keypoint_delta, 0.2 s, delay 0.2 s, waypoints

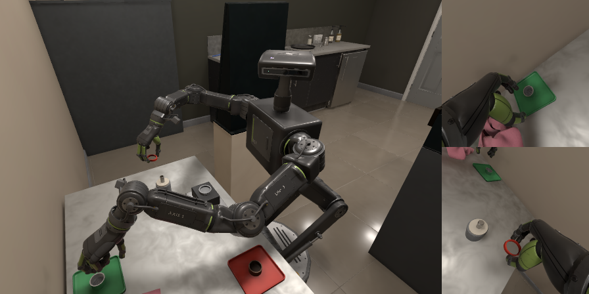R -299 574 851, 0 100 1, -68 1 -74, 35, tips 15 22 124, 24 71 125, 6 72 125, -10 41 64, -21 40 58. L -310 600 390, 0 100 1, 88 -1 48, 54, tips 15 -12 125, 24 -81 125, 6 -81 125, -10 -40 66, -21 -39 60. Base. Camera 1523, 0 53 85, 100 1 0

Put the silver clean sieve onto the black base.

R499500500499500497505500503t500502500i499498499m500498499r500500499l500500500 L456530495490501499502499497t500500500i500500500m500500500r500500500l500500500 B500501500
